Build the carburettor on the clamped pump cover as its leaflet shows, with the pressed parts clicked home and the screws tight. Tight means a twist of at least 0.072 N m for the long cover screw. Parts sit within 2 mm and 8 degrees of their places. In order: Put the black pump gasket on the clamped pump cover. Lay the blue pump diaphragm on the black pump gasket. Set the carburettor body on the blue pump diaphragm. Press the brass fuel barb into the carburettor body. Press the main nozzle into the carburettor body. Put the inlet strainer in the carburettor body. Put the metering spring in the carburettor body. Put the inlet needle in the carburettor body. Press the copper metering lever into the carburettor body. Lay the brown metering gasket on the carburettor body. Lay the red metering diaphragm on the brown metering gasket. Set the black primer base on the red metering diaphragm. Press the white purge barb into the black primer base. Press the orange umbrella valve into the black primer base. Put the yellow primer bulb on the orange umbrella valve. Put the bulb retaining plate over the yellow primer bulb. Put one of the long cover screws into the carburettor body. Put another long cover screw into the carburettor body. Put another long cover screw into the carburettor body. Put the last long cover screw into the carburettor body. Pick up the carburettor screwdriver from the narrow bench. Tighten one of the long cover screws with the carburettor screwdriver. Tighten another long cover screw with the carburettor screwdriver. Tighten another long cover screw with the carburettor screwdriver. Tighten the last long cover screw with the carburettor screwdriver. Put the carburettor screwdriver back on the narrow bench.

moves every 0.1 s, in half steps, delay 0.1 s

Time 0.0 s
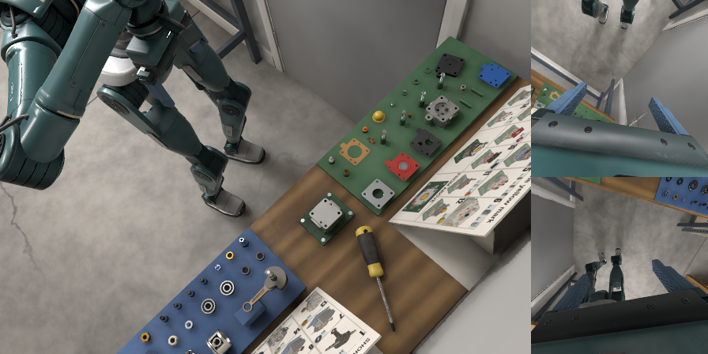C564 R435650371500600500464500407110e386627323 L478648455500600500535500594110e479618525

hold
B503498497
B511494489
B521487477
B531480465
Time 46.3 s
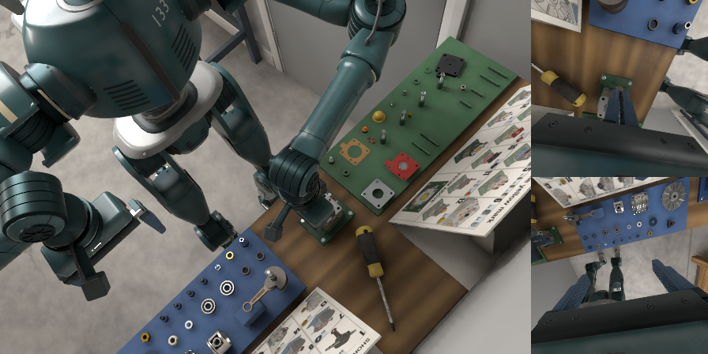C564 R421650290500600500427500432110e356627268 L484705319500600500431500573012e521646385

hold
hold
hold
L500498500
L502494502
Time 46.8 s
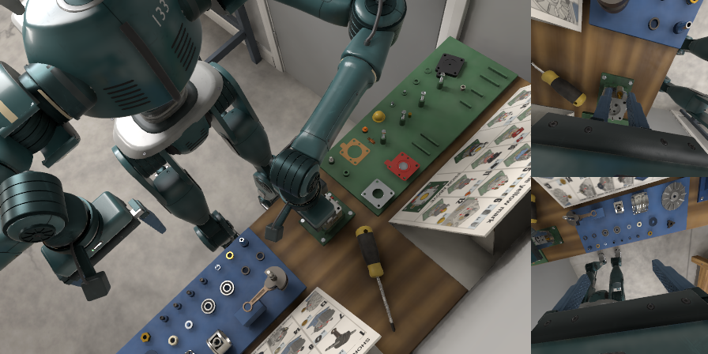C564 R421650290500600500427500432110e356627268 L484705319500600500431500573026e521646385

L505482507
L512466517
L526464533
L547474553
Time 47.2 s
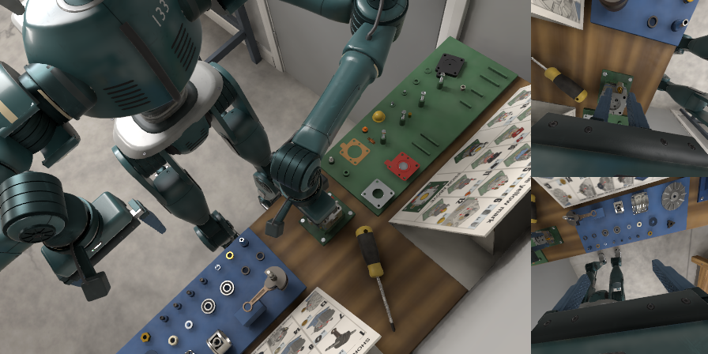C564 R421650290500600500427500432110e356627268 L486700322500600500432500573026e523643389

L563488569
L572498578500500500500
L574504582
L577508583
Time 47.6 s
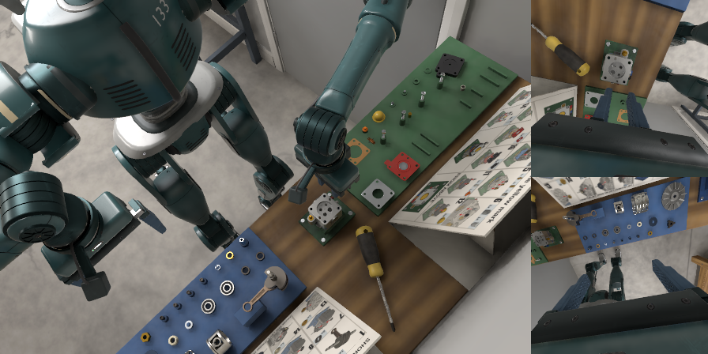C564 R421650290500600500427500432110e356627268 L497698334500600499431500573026e528642403

L576508581
L576506579
L574506580
L572508580
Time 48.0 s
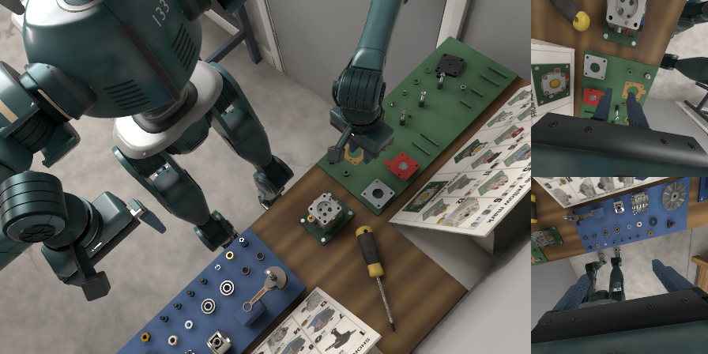C564 R421650290500600500427500432110e356627268 L515700353500600499431500573026e531641430

L574512580e488484584
L576514577e484486581
L576520575
L569530572
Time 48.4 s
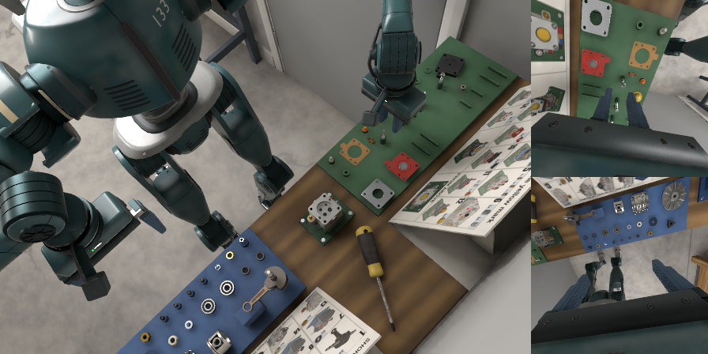C564 R421650290500600500427500432110e356627268 L531702370500600499432500573026e527639447

L553542558
L533550538
L514544518
L505528505
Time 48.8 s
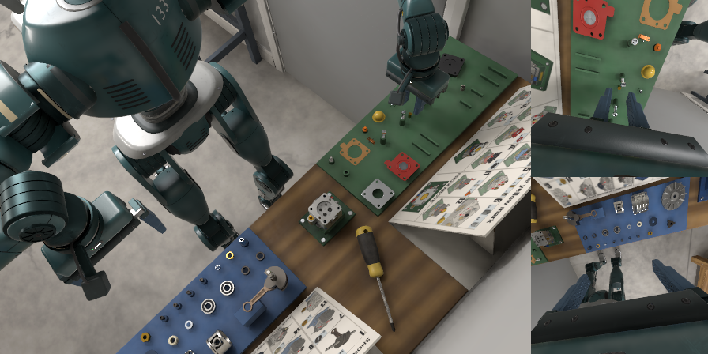C564 R421650290500600500427500432110e356627268 L540711381500600500431500573026e525640453

L500512498
hold
hold
hold
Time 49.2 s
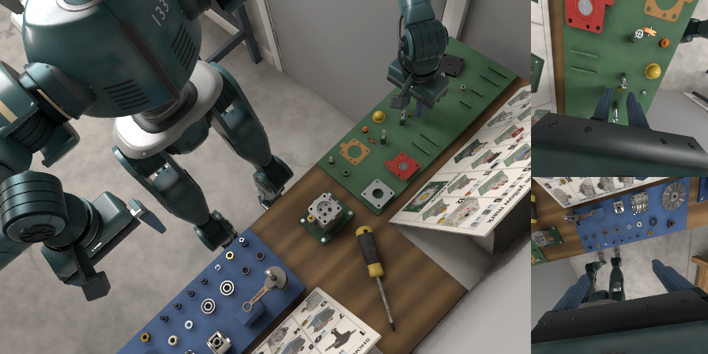C564 R421650290500600500427500432110e356627268 L541714381500600500431500573026e525641452

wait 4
L500502500
L498504500
L498510500
L498514498
L500516498
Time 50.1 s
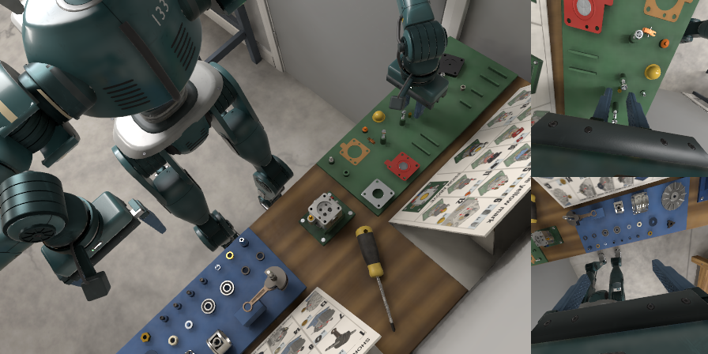C564 R421650290500600500427500432110e356627268 L540715381500600500431500573026e525641452

L500512498
L500506500
hold
hold
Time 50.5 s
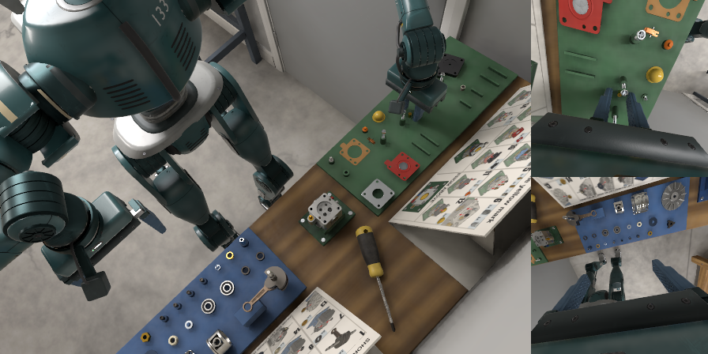C564 R421650290500600500427500432110e356627268 L540717380500600500431500573026e525642451

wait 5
L502500500500498500474
hold
L500500500500500500500
hold
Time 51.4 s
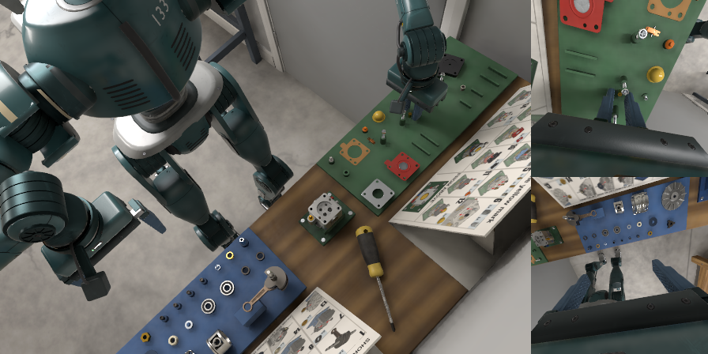C564 R421650290500600500427500432110e356627268 L540717381500600500431500572010e525642451

hold
hold
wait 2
L500496500
L500488500
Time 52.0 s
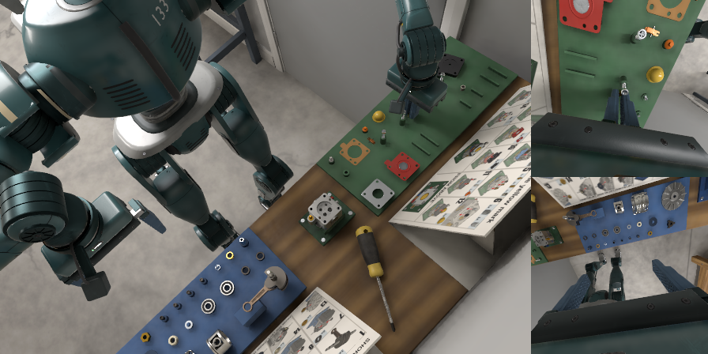C564 R421650290500600500427500432110e356627268 L540717381500600500431500572006e525642451

L502468500
L502450498
L490432487
L477426473
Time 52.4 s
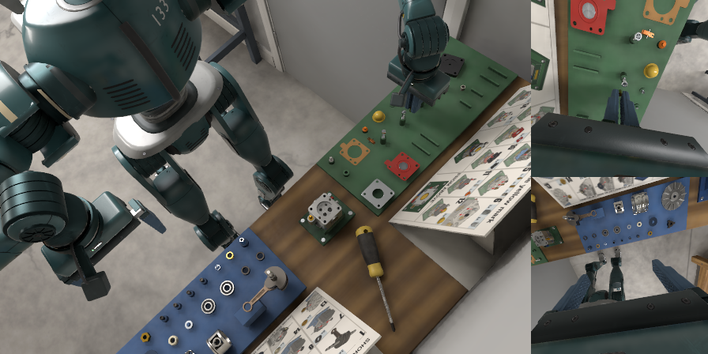C564 R421650290500600500427500432110e356627268 L540709380500600500431500572006e525640452

L456442451
L439466433
L432486422
L429498416
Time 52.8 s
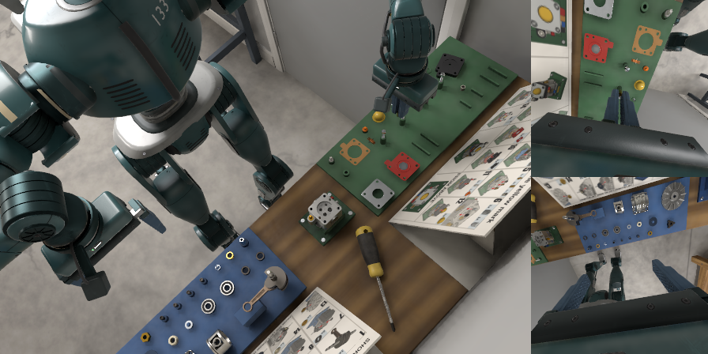C564 R421650290500600500427500432110e356627268 L529699367500600500431500572006e529640442

L429500416e515506411
L430498418e511500408
L432498418e505502407
L432500418e496512402
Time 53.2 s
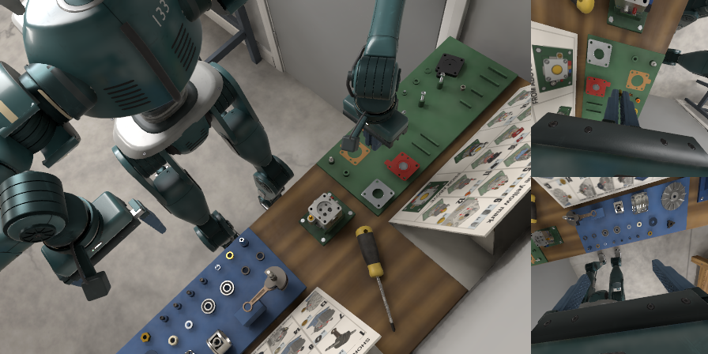C564 R421650290500600500427500432110e356627268 L514699349500600500431500572006e531641422

L433500415e490508402
L433502415
L435504417
L438504425
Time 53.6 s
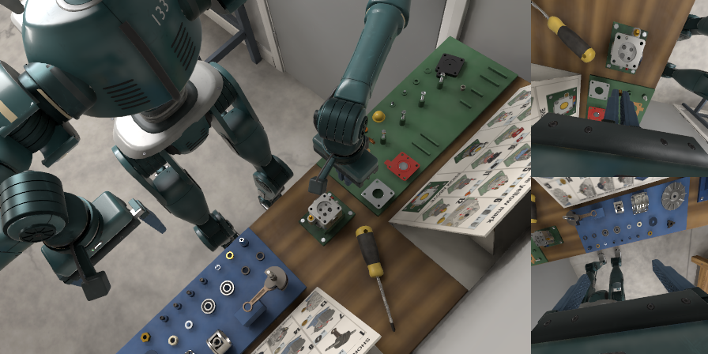C564 R421650290500600500427500432110e356627268 L502699334500600500431500572006e529642406

L451514444
L465524462
L483522480
L493512493
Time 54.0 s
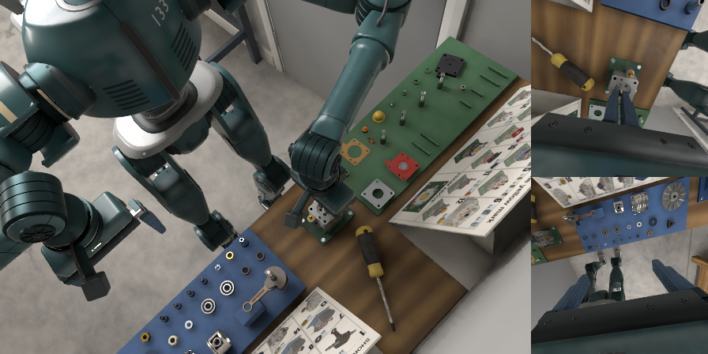C564 R421650290500600500427500432110e356627268 L492703323500600500431500572006e524645391

L498506498
hold
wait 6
L500502498
L500506498
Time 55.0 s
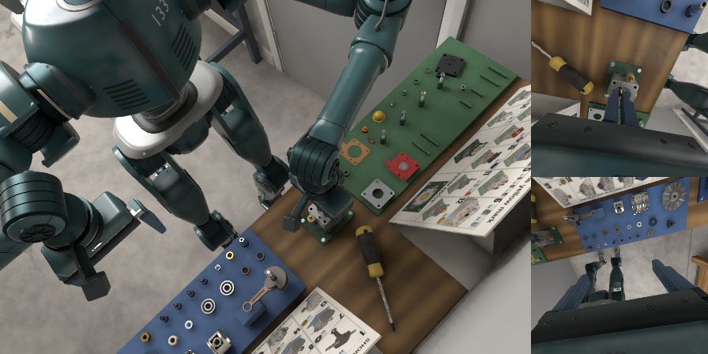C564 R421650290500600500427500432110e356627268 L492703322500600500431500572006e523645391

L500510498
L500512498
L500510498
hold
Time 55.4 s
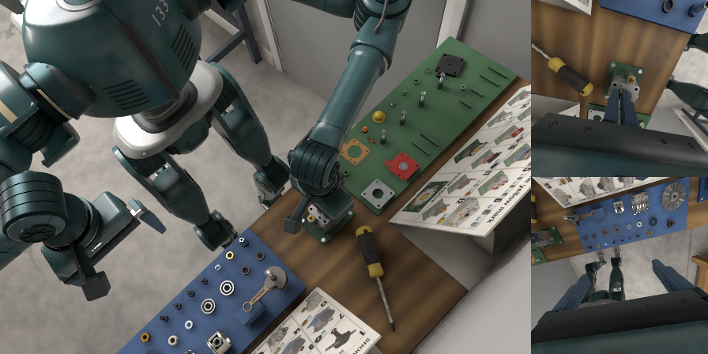C564 R421650290500600500427500432110e356627268 L492705322500600500431500572006e523646390

L500502500
hold
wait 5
L500500500500500500514
L500500500500500500506
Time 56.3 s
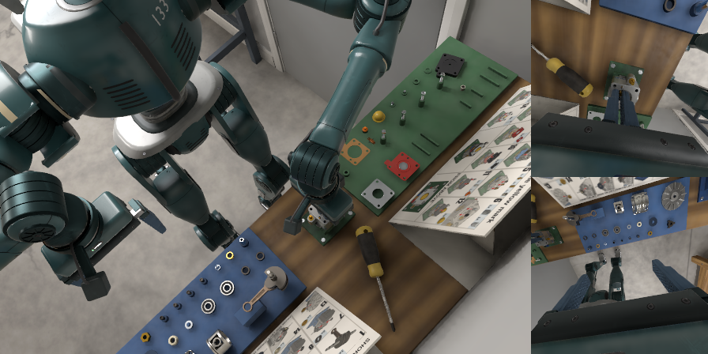C564 R421650290500600500427500432110e356627268 L492706322500600500431500573006e523647390

hold
hold
L500498500
L500496498
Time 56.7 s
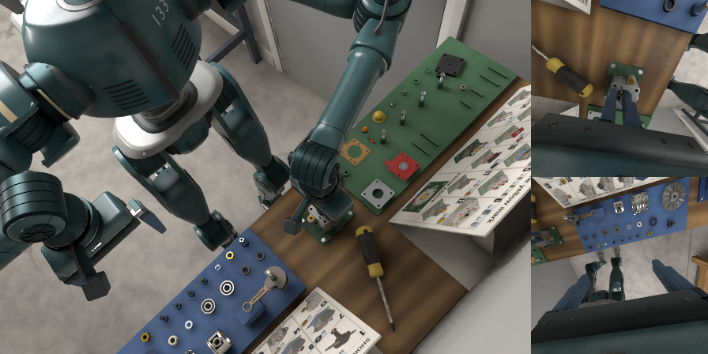C564 R421650290500600500427500432110e356627268 L492706322500600500431500572012e523647390

L499494504
L496494515
L496496517
hold
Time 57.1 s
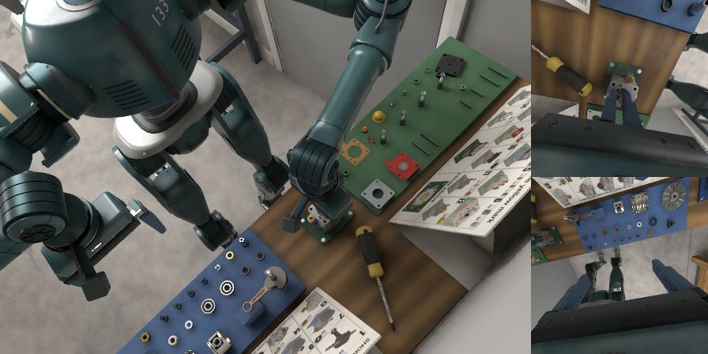C564 R421650290500600500427500432110e356627268 L492705323500600500431500572012e524646391

hold
hold
L500500502500500500488
hold
hold
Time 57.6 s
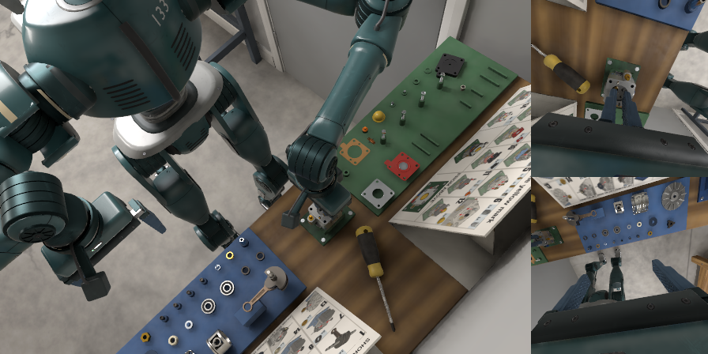C564 R421650290500600500427500432110e356627268 L491705324500600500431500572006e524646392

hold
hold
L502502500
L502506500
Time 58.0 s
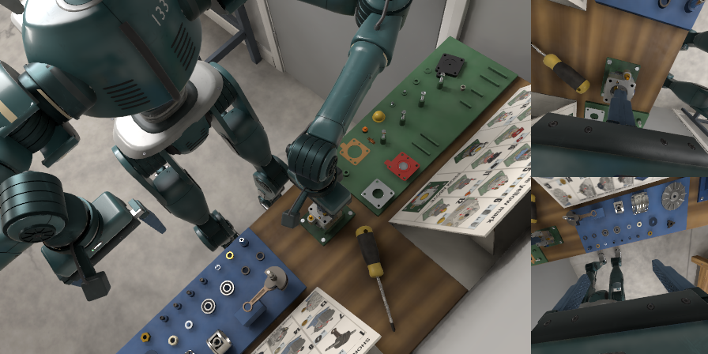C564 R421650290500600500427500432110e356627268 L491705324500600500431500572000e524646392

L502510500
L502510500
L500508500
L500506500
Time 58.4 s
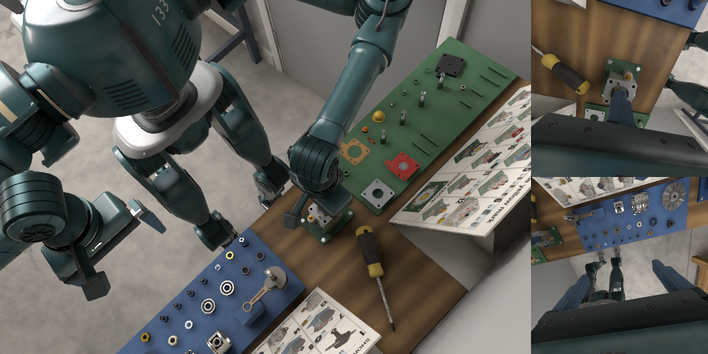C564 R421650290500600500427500432110e356627268 L492706324500600500431500573000e524647392

hold
L500504500
L500500500
hold
L500498500
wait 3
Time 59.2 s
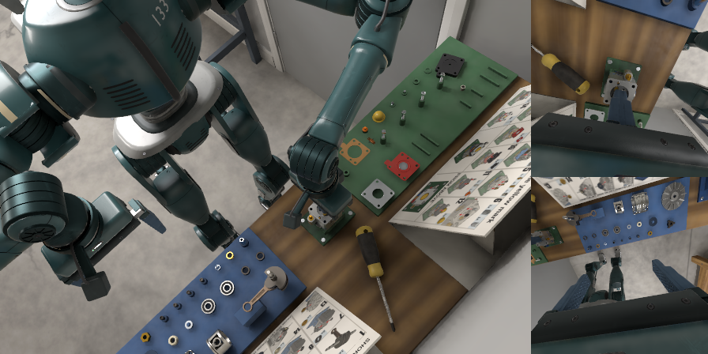C564 R421650290500600500427500432110e356627268 L492706324500600500431500572000e524647392

L500496500500500500526
L502488502
L514476512
L529470525500502500500
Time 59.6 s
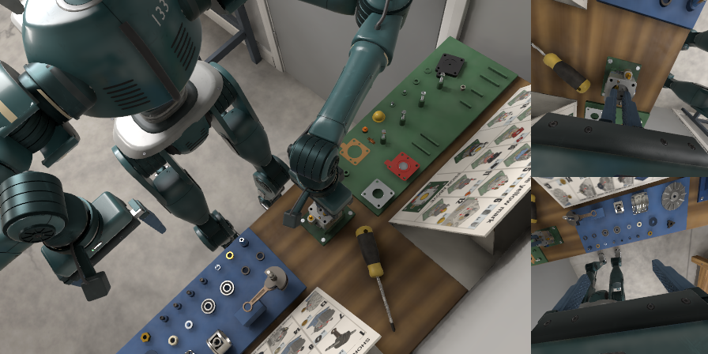C564 R421650290500600500427500432110e356627268 L492704325500600499431500572016e524646392

L551482542500506500500
L568498558500508500500
L577508569500508500500
L580514575500508500500
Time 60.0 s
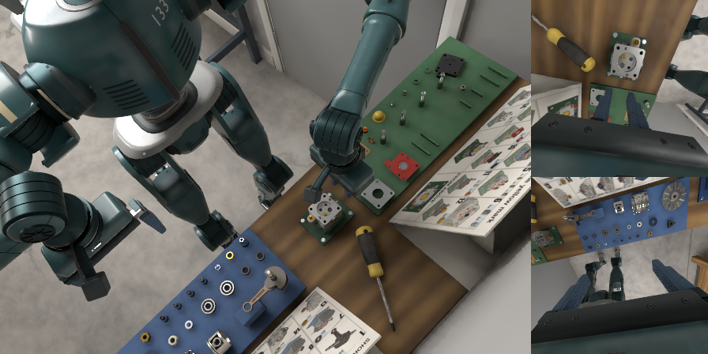C564 R421650290500600500427500432110e356627268 L504701335500600499434501575026e528644403

L580516577502508500500
L582516575502508500500
L583514572500508500500
L583514572500508500500
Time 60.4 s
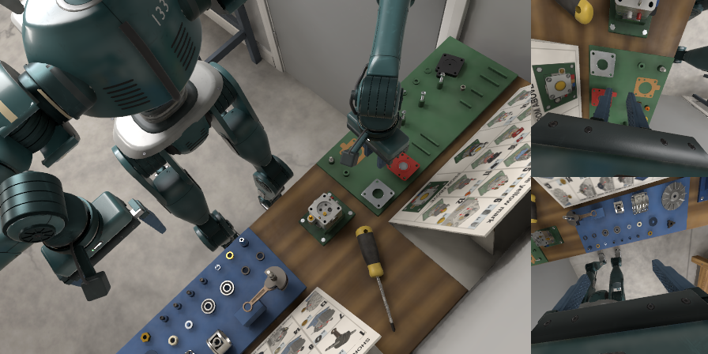C564 R421650290500600500427500432110e356627268 L523705352500600499439500580026e531643427

L583518572500508500500
L584520574500508500500
L584518576500508500500
L582516579502508500500
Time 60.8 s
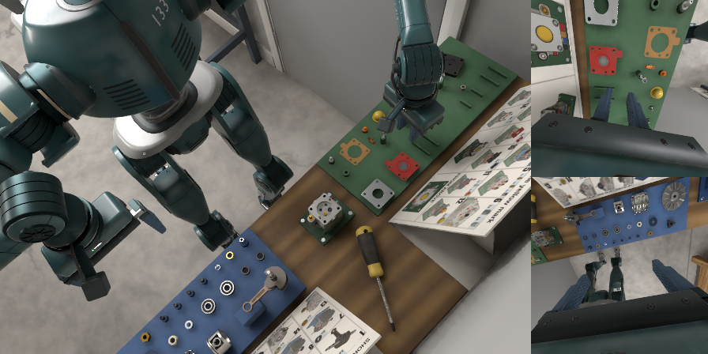C564 R421650290500600500427500432110e356627268 L540709368500600499444500583026e529642442

L584516576502508500500
L586516574500508498500
L586516574500508498500
L579516573500508500500e493490523
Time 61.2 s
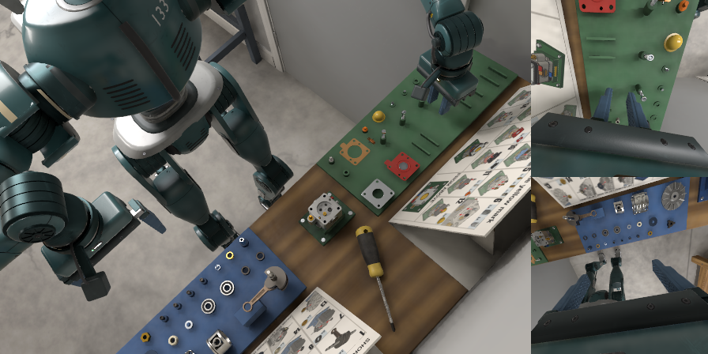C564 R421650290500600500427500432110e356627268 L556712382500600499449501586026e526642449

L566516562500506500500
L550516548500504498500
L527514525
L511508511
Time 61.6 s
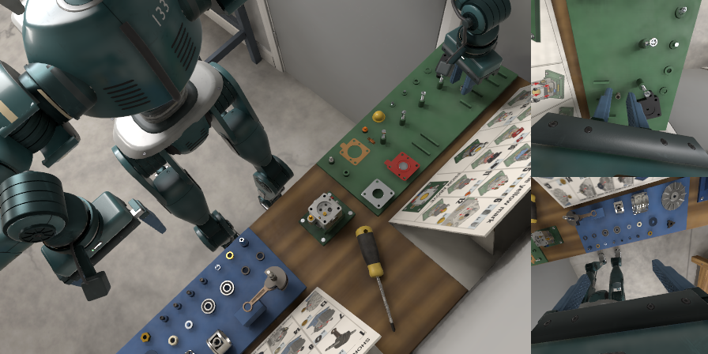C564 R421650290500600500427500432110e356627268 L568715394500600499452501588026e525641452

hold
hold
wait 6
L502502498
L502506498
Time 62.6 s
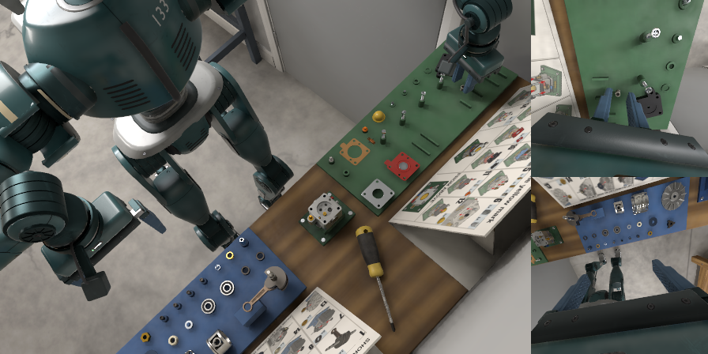C564 R421650290500600500427500432110e356627268 L569716395500600499452501588026e525641452

L502510498
L502510498
L502506498
hold
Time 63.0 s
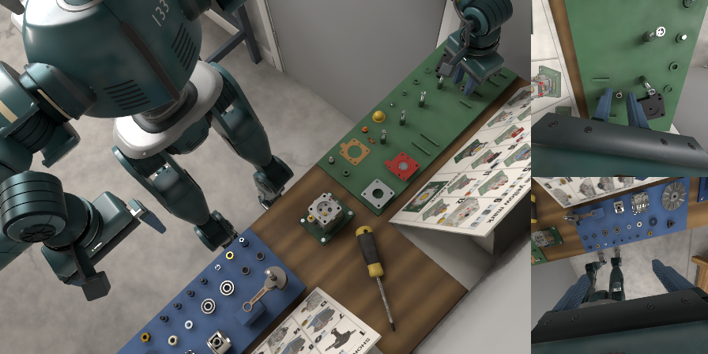C564 R421650290500600500427500432110e356627268 L569717394500600499452501588026e525641452

L500502500
hold
hold
hold
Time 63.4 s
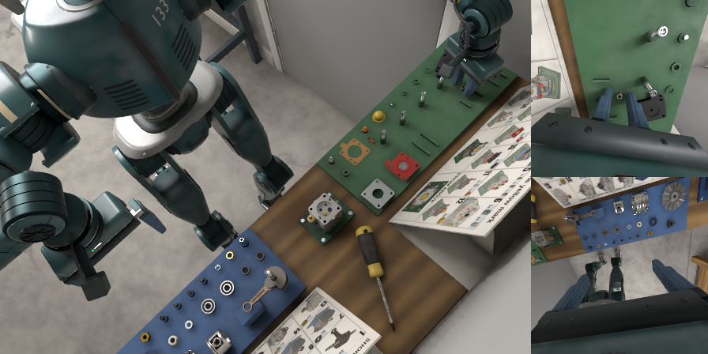C564 R421650290500600500427500432110e356627268 L569718394500600499452501588026e525642451

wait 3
L500500500500502502474
hold
L500500500500500500500
hold
hold
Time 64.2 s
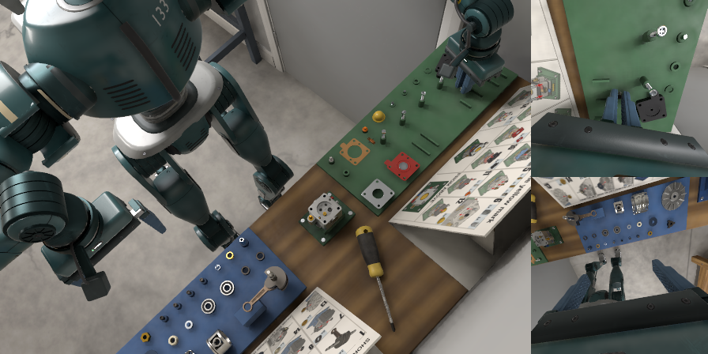C564 R421650290500600500427500432110e356627268 L569718394500600499453500588007e525642451

L500500500
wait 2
L500494500
L498488496
L486476488500498500500
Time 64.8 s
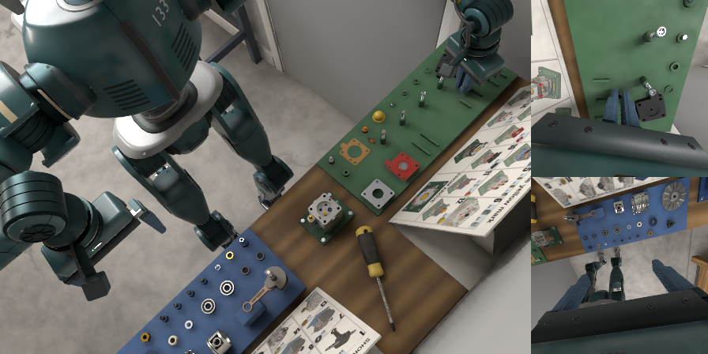C564 R421650290500600500427500432110e356627268 L569717394500600499452500588007e525642451

L473466475
L452468455500496500500
L434476438500492500500
L423484427502492500500
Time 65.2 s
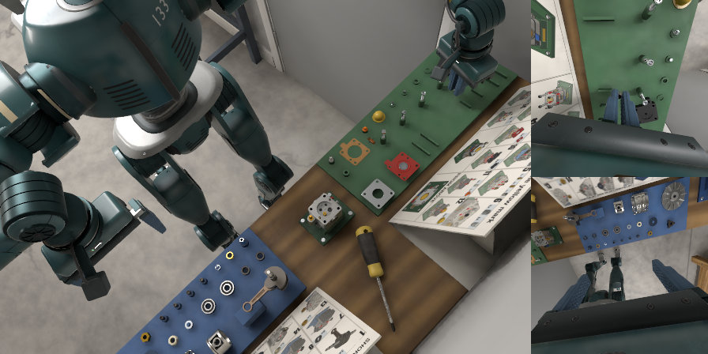C564 R421650290500600500427500432110e356627268 L562711387500600499450501587007e525640452

L420488425500492502500
L418490425500492502500
L417488428500492500500
L414484426500492500500e514498446
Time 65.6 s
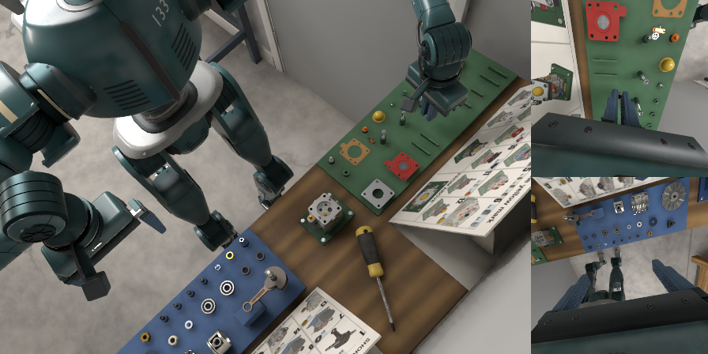C564 R421650290500600500427500432110e356627268 L545708372500600500445500584007e528641445

L414484424500492500500
L416486424500492500500
L418488423498492502500
L422488425498492502500
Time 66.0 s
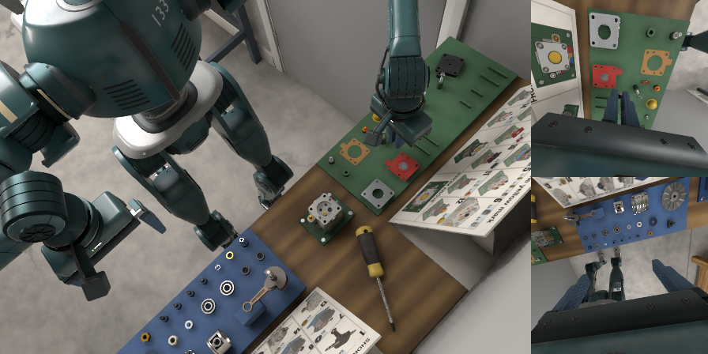C564 R421650290500600500427500432110e356627268 L526705354500600500440500580007e531642428

L422488425500492500500
L420488425500492500500
L418488423500492500500
L418490423498492500500
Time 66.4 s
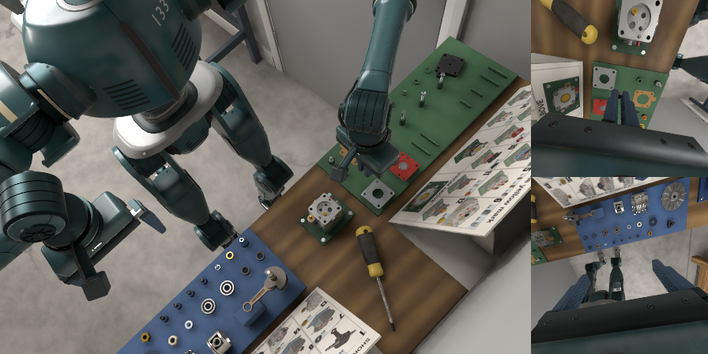C564 R421650290500600500427500432110e356627268 L511703340500600500436500576007e530644415

L423494427498494500500e477500410
L434502442500494500500
L450508458500496500500
L471510477
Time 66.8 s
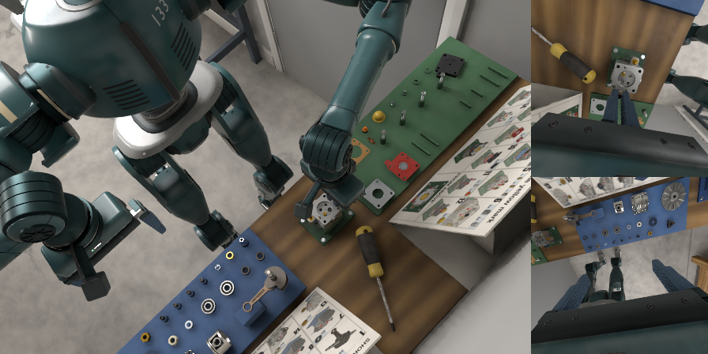C564 R421650290500600500427500432110e356627268 L495702325500600500432500573007e525645394

L489508491
L498504498
hold
hold
hold
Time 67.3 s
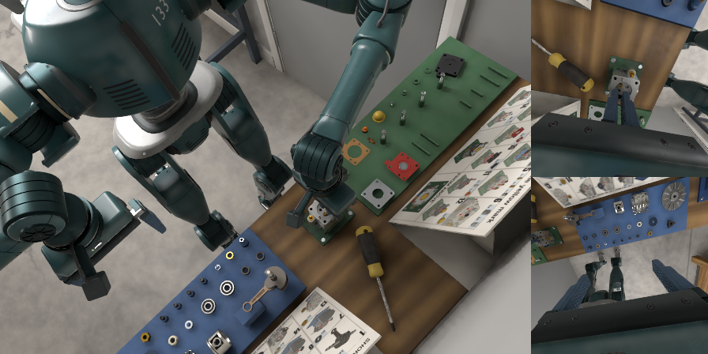C564 R421650290500600500427500432110e356627268 L493703324500600500432500573007e524645392

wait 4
L502504500
L502508500
L502512500
L500512500
L500508500
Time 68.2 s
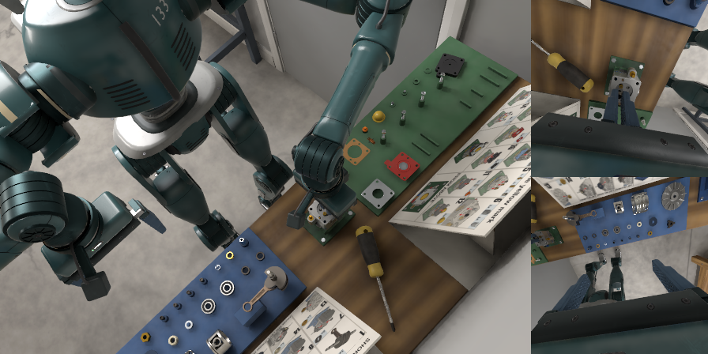C564 R421650290500600500427500432110e356627268 L494705324500600500432500573007e524646392

L500504500
hold
hold
hold
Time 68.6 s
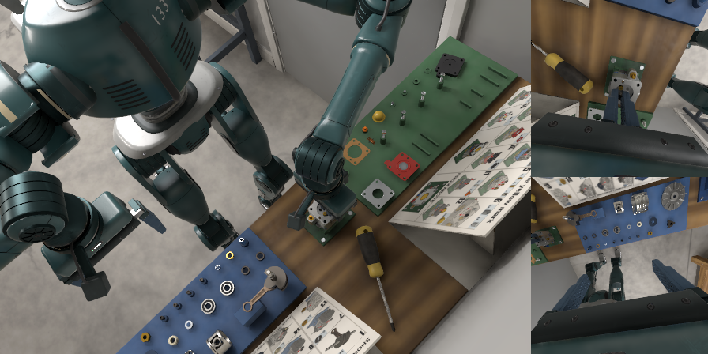C564 R421650290500600500427500432110e356627268 L494706324500600500432500573007e524647392

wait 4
L500500500500500500519
hold
hold
hold
